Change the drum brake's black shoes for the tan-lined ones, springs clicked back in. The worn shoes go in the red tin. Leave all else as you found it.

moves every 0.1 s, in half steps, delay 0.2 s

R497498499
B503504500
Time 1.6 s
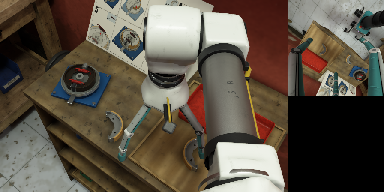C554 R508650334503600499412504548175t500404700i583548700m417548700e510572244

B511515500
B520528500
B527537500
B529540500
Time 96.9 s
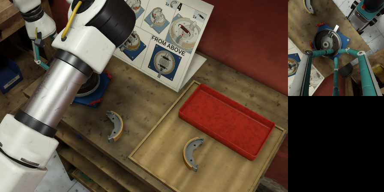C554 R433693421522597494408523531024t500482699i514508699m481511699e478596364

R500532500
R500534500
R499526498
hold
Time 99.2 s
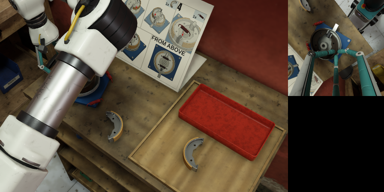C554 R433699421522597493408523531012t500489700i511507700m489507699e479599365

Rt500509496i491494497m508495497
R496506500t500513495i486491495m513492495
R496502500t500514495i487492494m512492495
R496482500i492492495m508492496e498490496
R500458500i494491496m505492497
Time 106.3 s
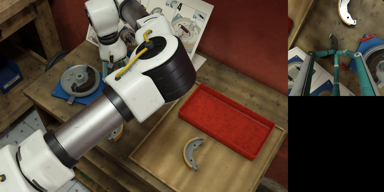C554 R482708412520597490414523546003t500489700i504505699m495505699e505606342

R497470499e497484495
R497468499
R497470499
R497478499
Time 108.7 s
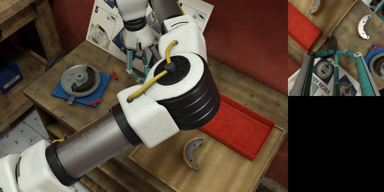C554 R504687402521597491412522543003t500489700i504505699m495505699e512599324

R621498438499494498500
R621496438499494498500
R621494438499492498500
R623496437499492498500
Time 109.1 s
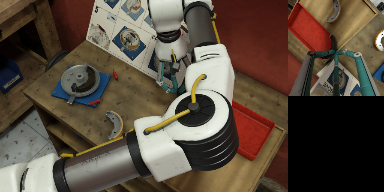C554 R525686392521597492411522539003t500489700i504505699m495505699e519604310

R623498437499492498500
R623498437499492498500
R622500440
R613514445499494498500
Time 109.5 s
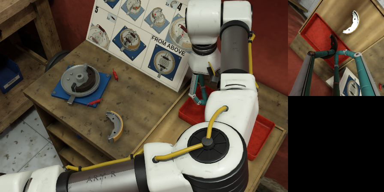C554 R546686382521597493409523534003t500489700i504505699m495505699e522608299

R597528451501494497500
R564538467
R535540481
R512528493
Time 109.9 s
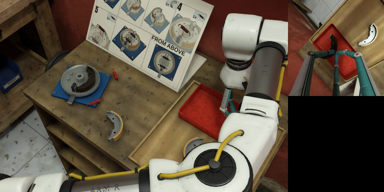C554 R565690373521597493408522531003t500489700i504505699m495505699e523613292

hold
hold
hold
hold
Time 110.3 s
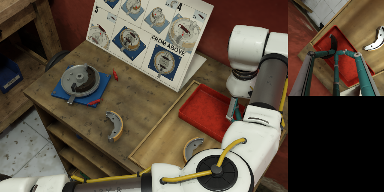C554 R568695371522597494408523531003t500489700i504505699m495505699e524616291

hold
hold
R495496498
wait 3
R497512499
R499528498
R499542498498500501500
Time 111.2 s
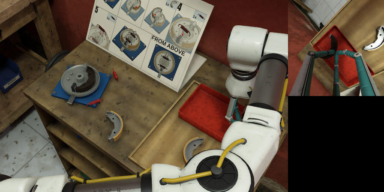C554 R568695371522597494408523531003t500489700i504505699m495505699e524616291

R499546498
R497540499
R497530499
R497516499
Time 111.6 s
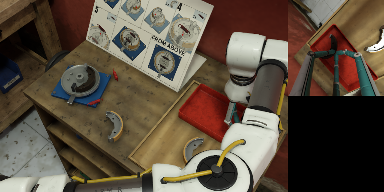C554 R568701371522597493408523531003t500489700i504505699m495505699e524618292

hold
hold
Rt500510497i491493496m508494496
Rt500503499i497498499m503498499
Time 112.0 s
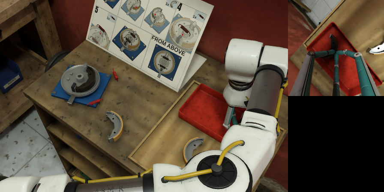C554 R568705371522597493408523531003t500489700i504505699m495505699e525619292

Rt500499500i501500500m499500500
Rt500499500i501501500m499501500
R497498499501500502500t500498500i502501500m498501500
Rt500498500i502501500m498501500
R497498499t500494500i506503500m495503500
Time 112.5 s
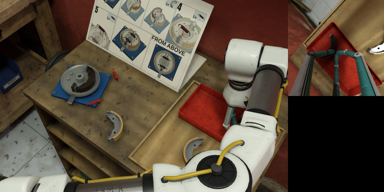C554 R568705371522597493408523531006t500488700i505505699m494505699e525619293

Rt500491499i509504500m492504500
Rt500491499i509503500m492503500
Rt500497500i506502501
Rt500502501m498500501
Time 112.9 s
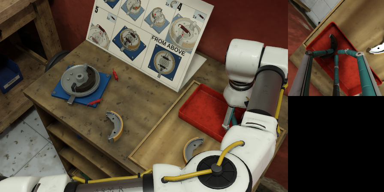C554 R568705372521598493407522531018t500482700i511508699m489508699e525619292

hold
Rt500502500
hold
hold
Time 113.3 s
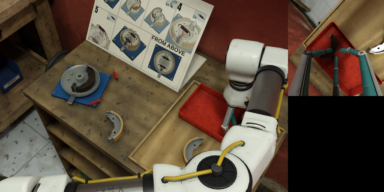C554 R568705371521598493407522531026t500480700i517510700m484510700e525619292

R497472499
R494448497
R470430487
R441430475
R406452462500498500500
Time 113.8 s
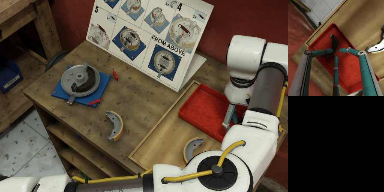C554 R568701371521598493407522531026t500481700i517510700m484509700e525618292

R383474453
R370490446
R366494443
R367500445498498501500e493516442
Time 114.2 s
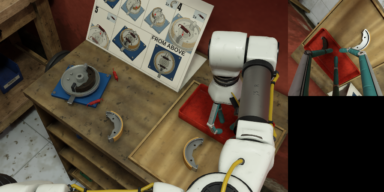C554 R553693365522597494407522530026t500481700i517510700m484509700e524617283

R376506449e494516448
R408520462e496514468
R444532476
R474528489
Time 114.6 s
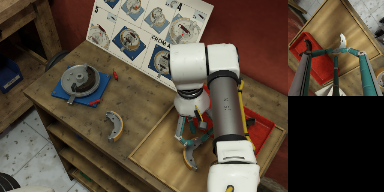C554 R532694357522597494407523529026t500481700i517510700m484509700e523620272

hold
hold
hold
hold
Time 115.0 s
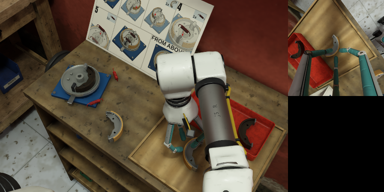C554 R528698355522597494407523529026t500481700i517510700m484509700e523622270

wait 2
R497510499
R496522500502502499500
R496530500
R496530502
R498526501
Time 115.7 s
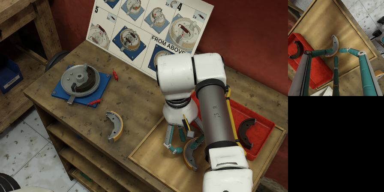C554 R527700355521597493407522529026t500481700i517510700m484509700e523622270

R497522499
R497514499
hold
hold
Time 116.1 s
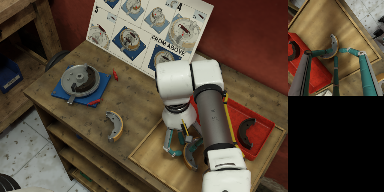C554 R528705355522597494407522530026t500481700i517510700m484509700e523623271

hold
hold
R497498499t500505500i495497500m505497500
hold
Rt500505500i495497500m505497500
